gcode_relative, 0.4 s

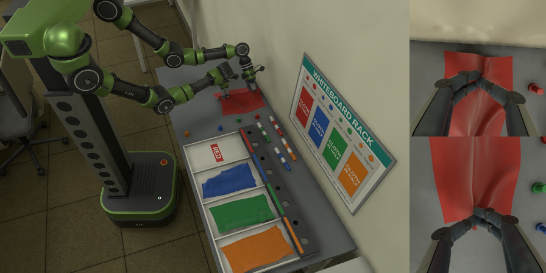R 570 187 59, 8 1 -100, 27 -96 1, 0, tips 0 -3 140, 12 0 143, -12 5 145. L 725 230 59, 20 7 -98, 27 -96 -1, 0, tips 0 6 142, 12 -5 145, -12 -6 145. Base. Camera 547 -1015 1227, -5 62 -78, 100 2 -6

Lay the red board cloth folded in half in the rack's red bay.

T1 G91 G1 X0.1 Y0.3 Z1.8 A0.5 B0.1 C0.1 S0.0
T2 G91 G1 X0.0 Y0.0 Z2.7 A-0.4 B0.1 C-0.4 S0.0
T2 M100 (thumb) 0.0 -1.1 -0.5
T2 M100 (middle) 0.0 1.0 -0.5
